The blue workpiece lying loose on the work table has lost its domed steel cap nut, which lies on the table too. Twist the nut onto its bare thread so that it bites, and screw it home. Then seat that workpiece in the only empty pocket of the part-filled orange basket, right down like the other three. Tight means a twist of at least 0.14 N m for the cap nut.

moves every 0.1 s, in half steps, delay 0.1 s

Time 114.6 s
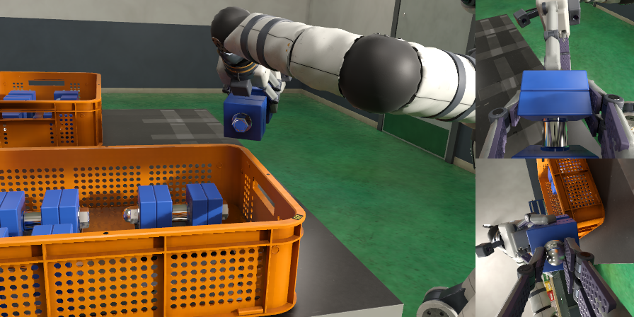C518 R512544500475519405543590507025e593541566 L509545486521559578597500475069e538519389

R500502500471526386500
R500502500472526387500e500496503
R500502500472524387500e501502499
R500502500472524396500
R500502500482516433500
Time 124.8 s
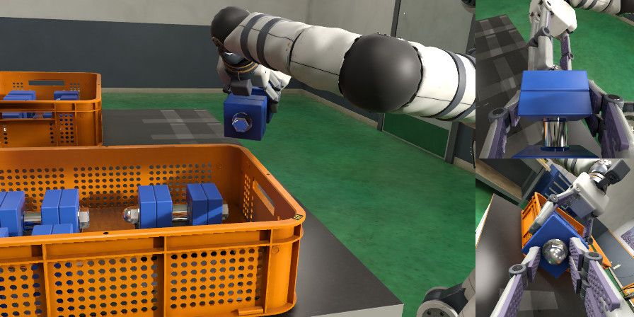C518 R512545499475521405446416496039e592549561 L509545486521559578597500474069e538519389

R501500501508494523500
hold
R500500500500500500500
hold
R500500500498502491500
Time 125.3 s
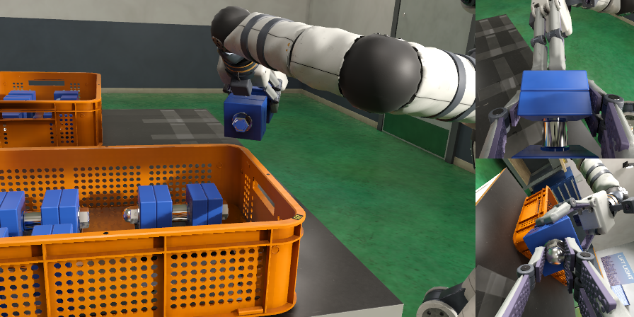C518 R512545499476522405455411491025e591548561 L509545486521559578597500474069e538519389

R501500499486510453493
R501498499475520411504
R500500500471524391500
R499500499469524387500
R500500500471526386500
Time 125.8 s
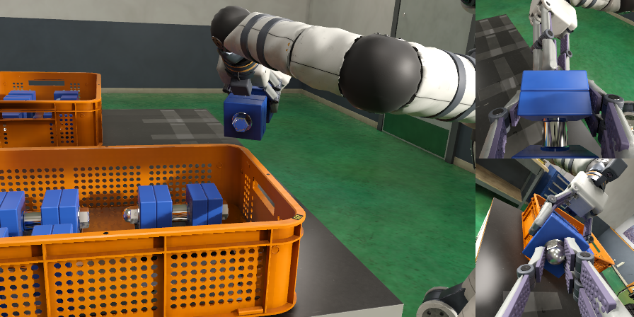C518 R512545499476521405410458513025e591546562 L509545486521559578597500475069e538519389

R500498500472526387500
R500500500471526386500
R497500500471526386500
R497500500471526386500
R499500501471528388500
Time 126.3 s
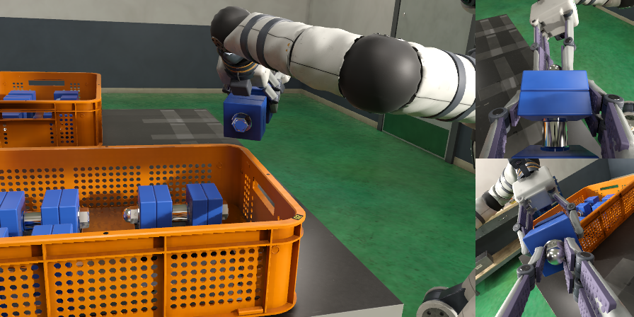C518 R512545499477520405427561530025e592542564 L509545486521559578597500475069e538519389

R499500501471528386500e504492510
R499502501472526387500e501498504
R497502500471526386500
R500502500472526387500e500498503
R499500501472526387500e500502500
